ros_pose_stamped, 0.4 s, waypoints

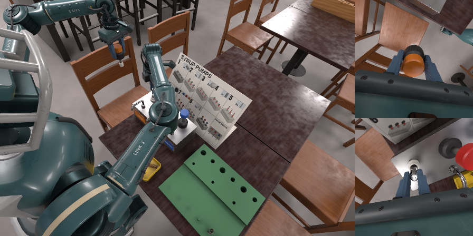R 521 98 187, 0 0 -100, -26 -96 0, 16. L 481 283 305, 1 -5 -100, -98 -18 0, 44. Base. Camera 122 -376 850, 45 35 -82, 69 -72 7
right_pose: {position: {x: 0.5211, y: 0.0978, z: 0.1873}, orientation: {x: 0.991, y: -0.133, z: 0.000, w: 0.001}}
right_gripper: {position: 0.0161}
left_pose: {position: {x: 0.4813, y: 0.2832, z: 0.3054}, orientation: {x: 0.769, y: -0.639, z: 0.018, w: 0.017}}
left_gripper: {position: 0.0443}
base: {forward: 0.0000, left: 0.0000, turn_left: 0.000}

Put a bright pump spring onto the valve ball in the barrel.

right_pose: {position: {x: 0.5207, y: 0.0971, z: 0.1793}, orientation: {x: 0.991, y: -0.133, z: 0.001, w: 0.001}}
right_gripper: {position: 0.0091}
left_pose: {position: {x: 0.4814, y: 0.2833, z: 0.3057}, orientation: {x: 0.769, y: -0.639, z: 0.018, w: 0.017}}
left_gripper: {position: 0.0335}
base: {forward: -0.0002, left: -0.0002, turn_left: 0.000}
